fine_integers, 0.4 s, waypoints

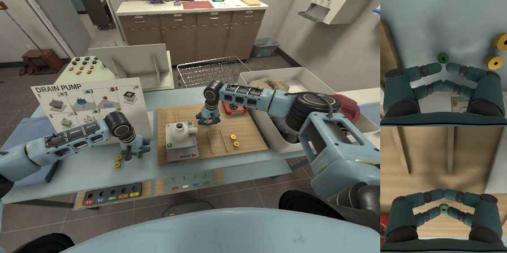R 522 -169 27, 0 0 -100, 1 100 0, 0, tips 19 -6 108, 19 7 108, -19 13 108, -19 -13 108. L 417 193 15, 0 0 -100, 0 100 0, 5, tips 19 11 108, 19 -11 107, -19 -6 109, -19 6 109. Base. Head -9 54. Camera 126 -11 583, 57 -9 -82, -15 -99 0
52168,-16863,2729,89,31396,28,0,1857,-583,10822,1857,661,10808,-1857,1347,10806,-1857,-1327,10813,41678,19273,1502,-25,31387,47,539,1864,1090,10796,1857,-1069,10734,-1857,-628,10882,-1857,634,10861,0,0,0,-1515,9506

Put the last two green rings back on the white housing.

52205,-16860,3059,84,31412,17,0,1857,-481,10730,1857,421,10630,-1857,1144,10690,-1857,-1034,10655,41730,19294,1798,-23,31410,57,0,1865,509,10714,1857,-385,10692,-1857,-44,10649,-1857,50,10637,-3,0,0,-1518,9503
